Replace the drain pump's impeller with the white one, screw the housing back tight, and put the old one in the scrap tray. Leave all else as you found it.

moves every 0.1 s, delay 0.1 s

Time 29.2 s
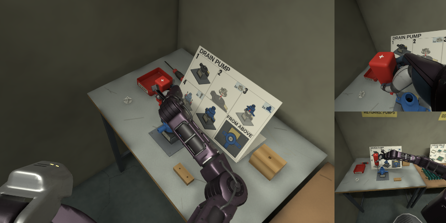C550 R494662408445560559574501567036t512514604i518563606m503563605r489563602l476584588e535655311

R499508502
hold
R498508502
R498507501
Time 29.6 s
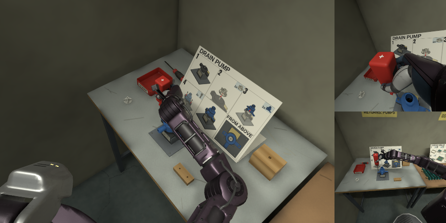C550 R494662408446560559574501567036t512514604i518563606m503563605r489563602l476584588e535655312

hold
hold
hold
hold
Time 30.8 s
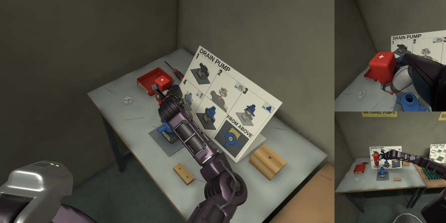C550 R494662408446560559574501567036t512513604i518563606m503563605r489563602l476584588e535655312

hold
hold
hold
hold
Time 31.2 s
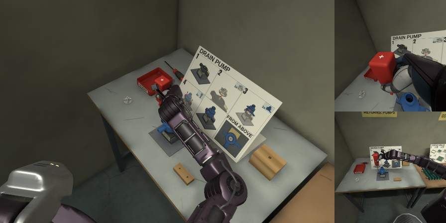C550 R494662408446560559574501567036t512513604i518563606m503563605r489563602l476584588e535655312

hold
hold
hold
hold
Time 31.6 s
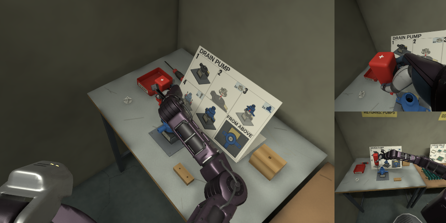C550 R494662408446560559574501567036t512513604i518563606m503563605r489563602l476584588e535655312

R499507501
R499502501
R499493501
R499473501
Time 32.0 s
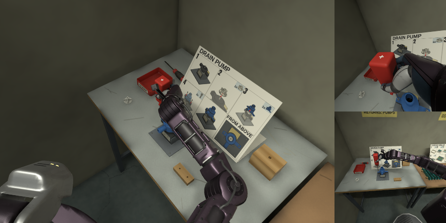C550 R494662408446560558574502567036t511513604i518563606m503563605r489563602l476584588e535654312

R502451501
R509446501500501500500e501464505
R518458501500503500500
R531478496500504500500
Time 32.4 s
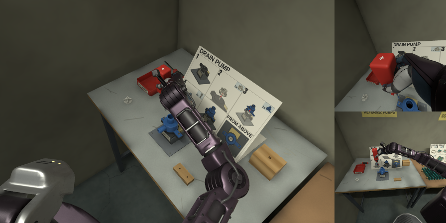C550 R496647409446561558574503567036t509513604i518562606m502563606r488564602l476584588e535645314

R541495487500503500500
R549505479500502500500
R553506475501502500500e533508467
R552506474
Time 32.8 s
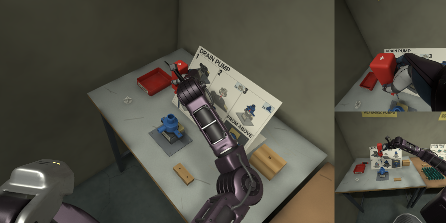C550 R511643405448561560577503563036t509513604i518562606m502563606r488564602l476584588e542644307

R550507474500502500500
R549508474
R549507475500502500500
R551506475e519503466
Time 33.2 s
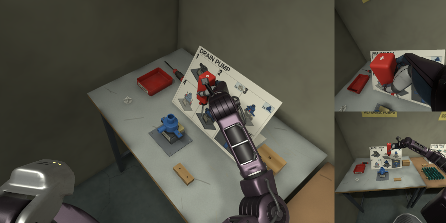C550 R533646395449560562579503561036t508513604i518562606m502563606r488564602l476584588e554647293

R551506474500502500500e517501466
R551506474e514502468
R549506475500502499500e511502472
R548507476e509502473
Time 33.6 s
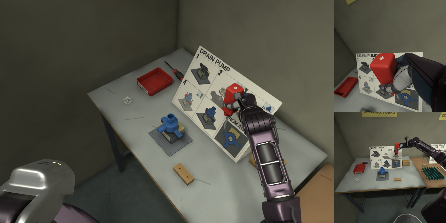C550 R554649384451560563580503560036t508513604i518562606m502563606r488564602l476584588e560648279

R548507476500502500500e507502476
R550506475500502500500e506500479
R551505474500502500500
R550505475500502500500
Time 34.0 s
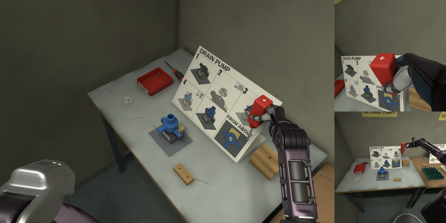C550 R575653374452560564582503558036t508513604i518562606m502563606r488564602l476584588e563649269

R546509477500502500500
R531516483
R515522490
R504517496
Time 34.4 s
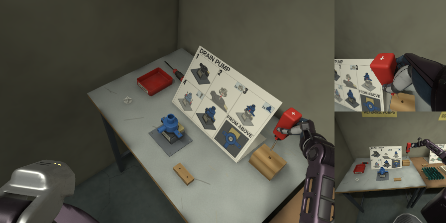C550 R593657365453560565583503556036t508513604i518562606m502563606r488564602l476584588e564650265

R501508499500501499500
hold
R498500499
hold
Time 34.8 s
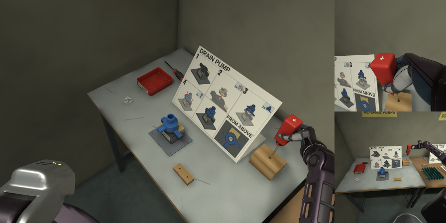C550 R595662364454560566583503555036t508513604i518562606m502563606r488564602l476584588e564652264

hold
hold
R499501501499497501500
R499504502499495502500
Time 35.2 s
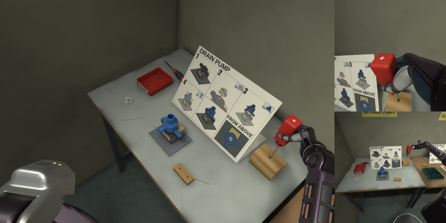C550 R595663364454560566583503555036t508513604i518562606m502563606r488564602l476584588e564653264

R499507502
R498509501
R498511500
R498514500
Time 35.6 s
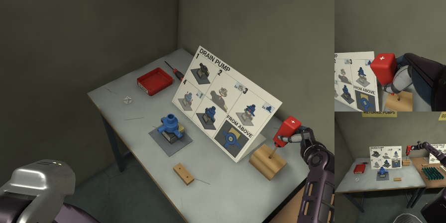C550 R595666365450560563581505559036t508513604i518562606m502563606r488564602l476584588e563654267

R498520500
R498524500
R499525499
R499523499
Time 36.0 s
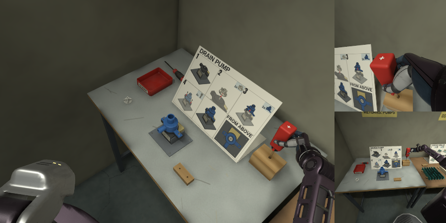C550 R595674365450560563581505559036t508513604i518562606m502563606r488564602l476584588e562658267

R498517499
R497510499
R498504499
hold
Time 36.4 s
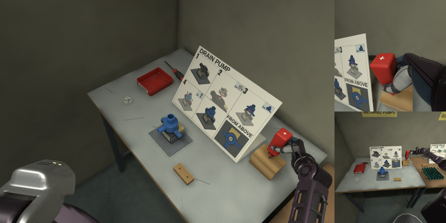C550 R595682365450560563581505559036t508513604i518562606m502563606r488564602l476584588e561661267

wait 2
Rt500512499i500496500m501500500r501500500
R498500500t499500500i499500500m500499500r499500500
R498499500t500498500i500502500m500502500r500502500l500502499
Rt500496500i500504500m499503500r500504500
